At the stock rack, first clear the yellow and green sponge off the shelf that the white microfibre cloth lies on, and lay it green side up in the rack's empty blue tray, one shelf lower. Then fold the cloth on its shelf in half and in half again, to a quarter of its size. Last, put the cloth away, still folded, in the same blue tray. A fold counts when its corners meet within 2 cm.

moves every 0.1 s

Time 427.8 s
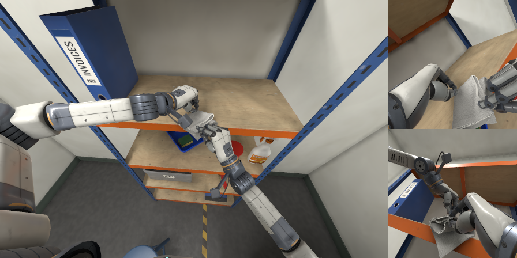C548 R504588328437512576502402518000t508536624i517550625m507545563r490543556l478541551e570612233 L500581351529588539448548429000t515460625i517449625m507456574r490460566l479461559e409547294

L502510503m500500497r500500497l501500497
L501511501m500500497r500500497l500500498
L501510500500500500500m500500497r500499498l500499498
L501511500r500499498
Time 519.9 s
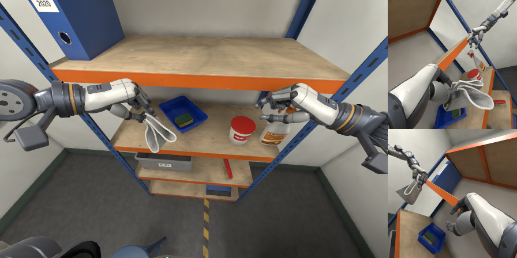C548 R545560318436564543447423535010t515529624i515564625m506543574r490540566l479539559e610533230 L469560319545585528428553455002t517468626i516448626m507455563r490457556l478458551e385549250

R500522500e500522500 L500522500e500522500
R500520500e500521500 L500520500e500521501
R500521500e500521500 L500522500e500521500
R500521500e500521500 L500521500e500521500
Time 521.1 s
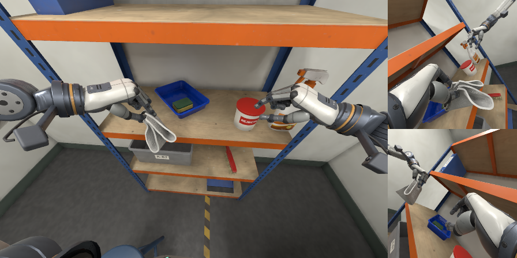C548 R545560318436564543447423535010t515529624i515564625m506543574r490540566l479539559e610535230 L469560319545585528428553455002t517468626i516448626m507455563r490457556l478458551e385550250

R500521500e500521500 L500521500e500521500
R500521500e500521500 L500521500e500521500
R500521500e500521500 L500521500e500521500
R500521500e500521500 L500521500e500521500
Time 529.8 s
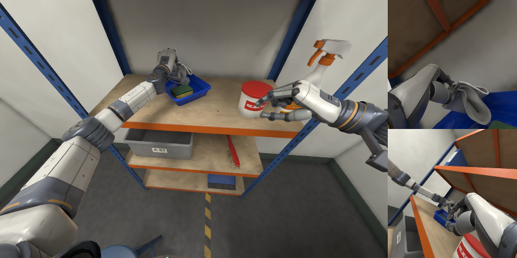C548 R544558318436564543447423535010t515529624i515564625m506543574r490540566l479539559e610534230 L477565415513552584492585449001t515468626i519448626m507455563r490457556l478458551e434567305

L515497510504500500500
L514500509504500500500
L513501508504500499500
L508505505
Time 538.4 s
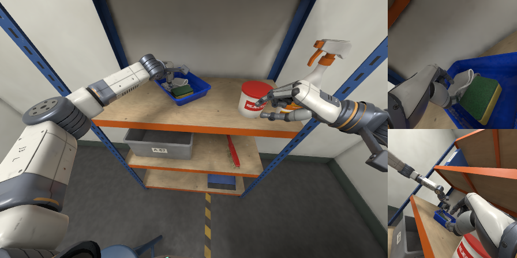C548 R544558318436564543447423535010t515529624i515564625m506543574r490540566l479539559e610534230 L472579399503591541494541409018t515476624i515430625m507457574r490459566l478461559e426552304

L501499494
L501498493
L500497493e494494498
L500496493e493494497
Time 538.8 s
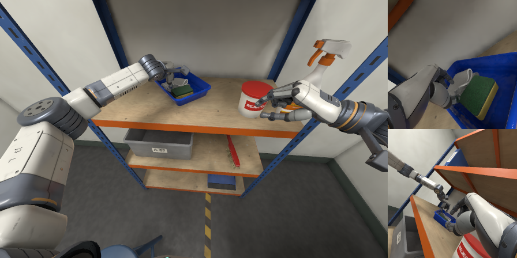C548 R544558318436564543447423535010t515529624i515564625m506543574r490540566l479539559e610534230 L472578396503591541494541409018t515476624i515430625m507457574r490459566l478461559e424551303

L500494492501501500500e493496497
L499491492e493498497
L498488492501502500500
L498488492502502500500
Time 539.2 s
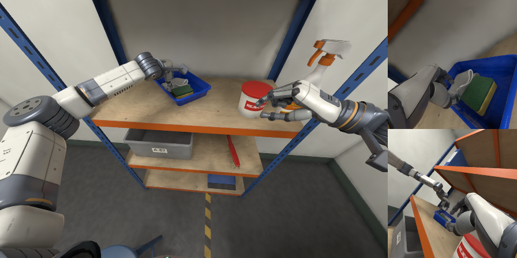C548 R545558318436564543447423535010t515529624i515564625m506543574r490540566l479539559e610534230 L472575393504591542493542410018t515476624i515430625m507457574r490459566l478461559e421550302

L498488493502502500500
L499493496
L500498499
hold
hold
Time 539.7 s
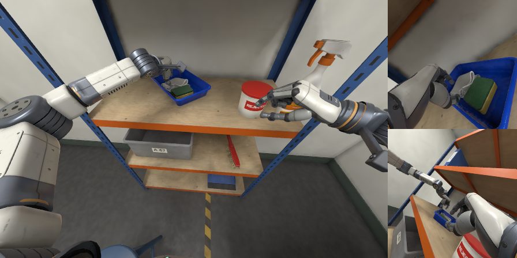C548 R544558318436564543447423535010t515529624i515564625m506543574r490540566l479539559e610534230 L472571391505590544491544411018t515476624i515430625m507457574r490459566l478461559e419549301

L507504503
L514509506
L518512507
L517511507
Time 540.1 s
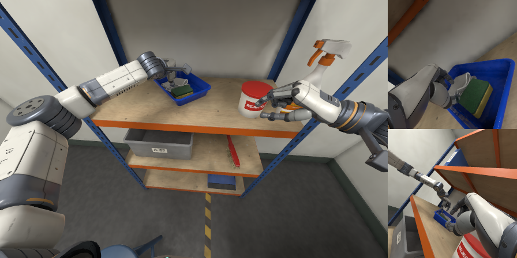C548 R544558318436564543447423535010t515529624i515564625m506543574r490540566l479539559e610534230 L476574393505590543491544410018t515476624i515430625m507457574r490459566l478461559e423550303

L516510506
L514510505
L509509503
L503507502
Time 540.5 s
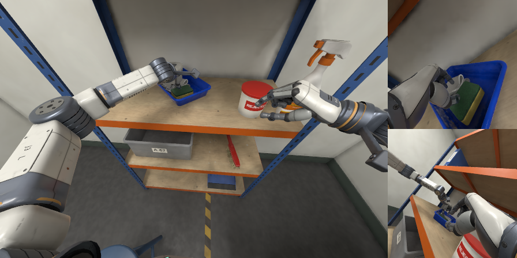C548 R544558318436564543447423535010t515529624i515564625m506543574r490540566l479539559e610534230 L482578395505590543491544410018t515476624i515430625m507457574r490459566l478461559e429552305

L500506501
L500506500
hold
L500501500
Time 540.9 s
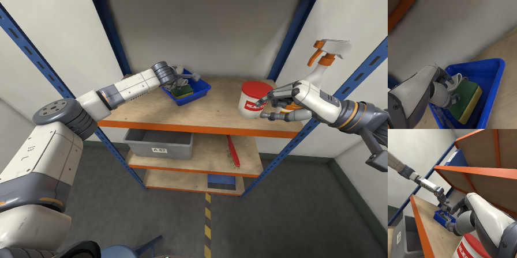C548 R545558318436564543447423535010t515529624i515564625m506543574r490540566l479539559e610534230 L482581395505590543491544411017t515476624i515430625m507457574r490459566l478461559e429553305

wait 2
L500501500
L500502500
L500502500
hold
Lt500501501
hold
L500501500
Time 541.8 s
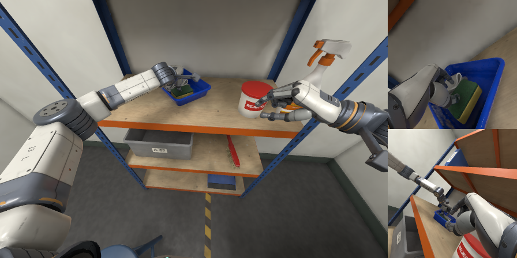C548 R544558318436564543447423535010t515529624i515564625m506543574r490540566l479539559e610534230 L482581395505590544491544411017t515475625i515430625m507457574r490459566l478461559e429554305

hold
L501502499
L502502497
L503501496
L503501495t501502500
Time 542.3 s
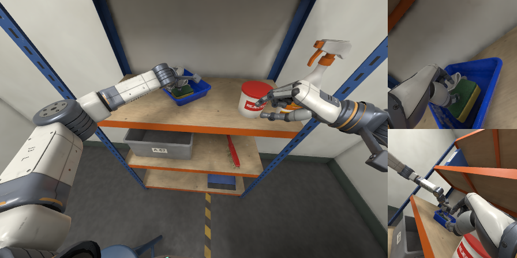C548 R544558318436564543447423535010t515529624i515564625m506543574r490540566l479539559e610534230 L483582394505590544491544411016t514474625i515430625m507457574r490459566l478461559e428554305

L503501496t501503500
L502501498
Lt501504500
Lt501504500
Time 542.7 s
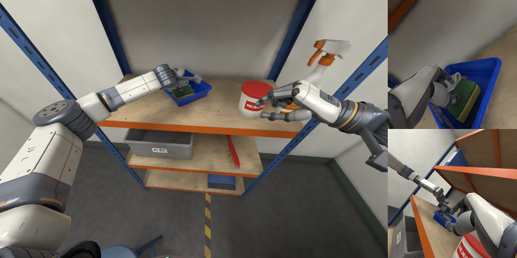C548 R544558318436564543447423535010t515529624i515564625m506543574r490540566l479539559e610534230 L484582393505590544491544411017t515475624i515430625m507457574r490459566l478461559e428554305

hold
hold
hold
L501495502
L501491505e504493502
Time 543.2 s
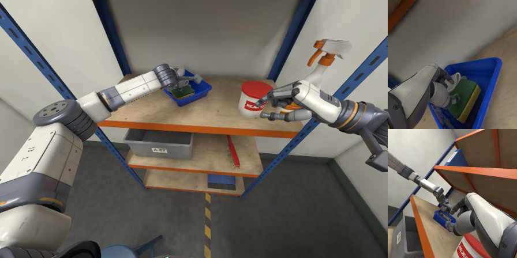C548 R545558318436564543447423535010t515529624i515564625m506543574r490540566l479539559e610534230 L484581393505590543491544410018t515476624i515430625m507457574r490459566l478461559e429554305

L500491511t501503501e508490504
L499494517499499500500t500499500e513492505
L499497521498498500500
L499499522498498500500t499498500
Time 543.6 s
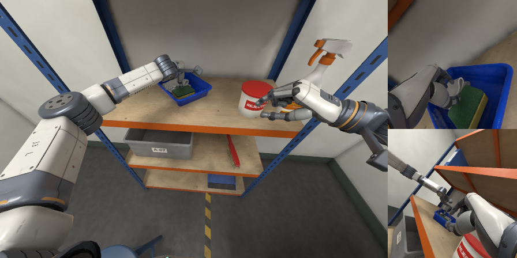C548 R544558318436564543447423535010t515529624i515564625m506543574r490540566l479539559e610533230 L484578400504591542492542410019t516477624i515430625m507457574r490459566l478461559e434550307

L499499521498498500500
L499501519498498500500
L500504513t500499500
L500507506
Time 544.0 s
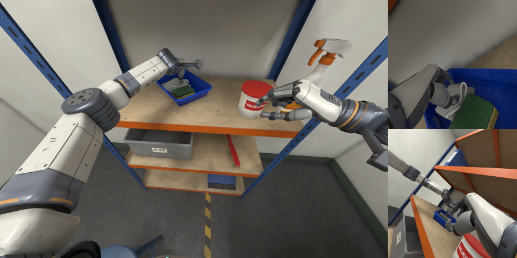C548 R544558318436564543447423535010t515529624i515564625m506543574r490540566l479539559e610533230 L483579407503592539494539408018t515476625i515430625m507457574r490459566l478461559e444549309

L499508501
L499508500
hold
L500502500
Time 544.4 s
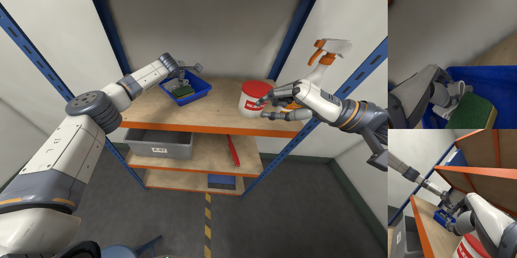C548 R545558318436564543447423535010t515529624i515564625m506543574r490540566l479539559e610533230 L483582408503592539494539408017t515476625i515430625m507457574r490459566l478461559e444551309

hold
hold
L500500498
L501499495
L501499494
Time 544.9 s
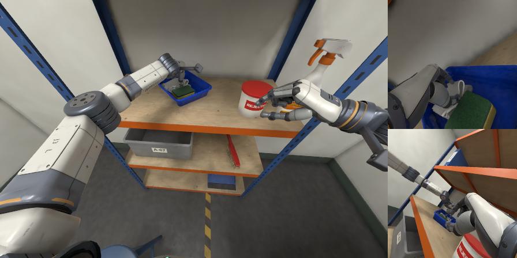C548 R544558318436564543447423535010t515529624i515564625m506543574r490540566l479539559e610533230 L483582407503592539494540408017t515476625i515430625m507457574r490459566l478461559e443551309

L501500494
L501500494
L501500494
L502500494
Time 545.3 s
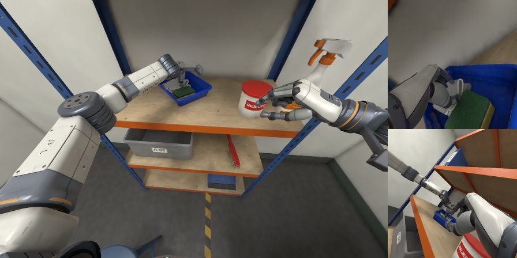C548 R544558318436564543447423535010t515529624i515564625m506543574r490540566l479539559e610533230 L484582404503592540494540408017t515476624i515430625m507457574r490459566l478461559e440551308

L502499494
L500493497
L499485500
L499482500
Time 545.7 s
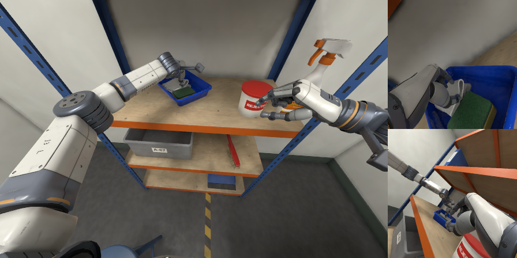C548 R544558318436564543447423535010t515529624i515564625m506543574r490540566l479539559e610533230 L484579403503592540494540408017t515476624i515430625m507457574r490459566l478461559e439550308

L498482498
L491481492501501500500
L485483486503502500500
L482484484504503500500e470494491
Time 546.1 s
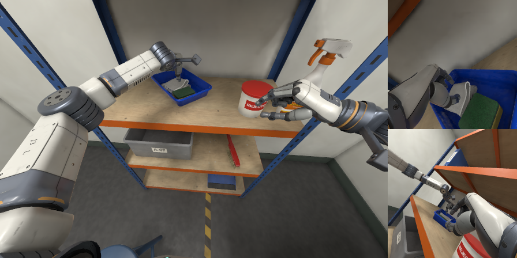C548 R544558318436564543447423535010t515529624i515564625m506543574r490540566l479539559e610533230 L481571400504591541493542409017t515476624i515430625m507457574r490459566l478461559e433548307

L485487486
L491493491501501500500
hold
hold
